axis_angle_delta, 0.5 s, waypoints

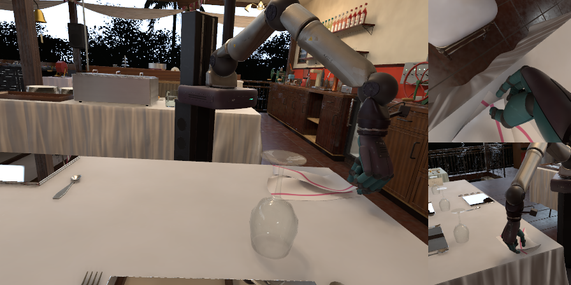R 658 -135 34, -45 22 -87, 78 -38 -50, 11, tips 15 28 124, 15 65 125, 6 44 74, -10 41 65, -21 39 59. Camera 773 -811 285, -65 71 -27, 73 68 6

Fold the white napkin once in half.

position: -0.8 -1.7 5.4; rotation: -0.20 -0.80 0.57 5.0; gripper: 1.7; thumb: 0.0 -0.4 0.0; index: -0.1 0.5 0.0; middle: 0.0 0.0 0.0; ring: 0.0 -0.1 0.1; little: 0.0 0.0 0.0
